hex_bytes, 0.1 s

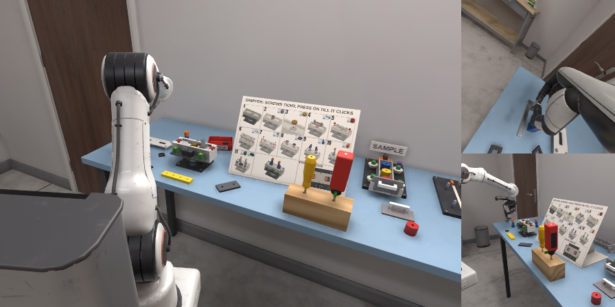R -391 503 1058, -7 100 4, -86 -8 50, 0, tips 24 51 154, 26 78 157, 9 63 89, -14 60 80, -31 59 73. Base. Camera 1391, 1 46 89, 100 -2 0

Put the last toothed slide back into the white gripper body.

7A876072D800800800FEF8008008008008008008008008008068127F6800800800800800800
